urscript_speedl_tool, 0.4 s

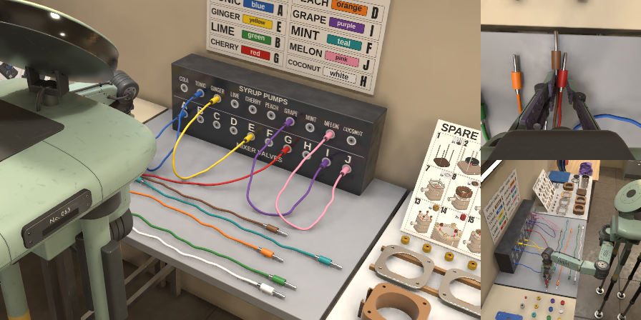R -335 899 1451, -19 98 11, 50 0 86, 20. Base. Camera 923, 2 52 85, 100 -4 0

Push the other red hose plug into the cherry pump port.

speedl(in_tool([0.000, 0.000, 0.000, 0.00, 0.00, 0.00]), a=5)
rq_move(255)
set_base([0.000, 0.000, 0.000])
